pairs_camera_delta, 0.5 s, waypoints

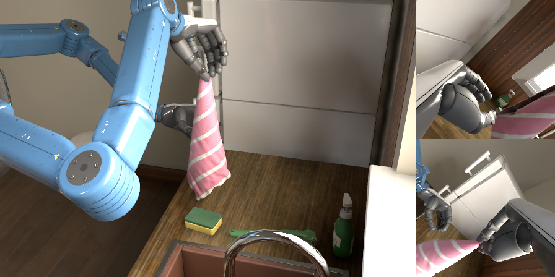R -9 -175 1354, 40 76 51, 26 -62 74, 0, tips 18 59 177, 31 73 179, 5 72 178, -18 70 173, -39 73 155. L -12 -14 1602, 39 57 -72, -92 23 -31, 30, tips 22 -42 176, 30 -92 178, 6 -94 178, -18 -94 173, -39 -97 155. Camera 1001, -4 -86 -52

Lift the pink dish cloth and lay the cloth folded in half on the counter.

R: position x=+0 y=-1 z=+0 thumb thumb_x=+4 thumb_y=+17 thumb_z=-6 index index_x=-2 index_y=-12 index_z=-4 middle middle_x=+0 middle_y=-3 middle_z=-1 little little_x=+0 little_y=+0 little_z=+0 | L: position x=+0 y=+0 z=-1 rotation rx=+0.2 ry=+0.2 rz=+0.2 grip=+2 thumb thumb_x=-1 thumb_y=+2 thumb_z=+1 index index_x=+0 index_y=-2 index_z=+1 middle middle_x=+0 middle_y=+1 middle_z=-1 ring ring_x=+0 ring_y=+0 ring_z=+0 little little_x=+0 little_y=+0 little_z=+0
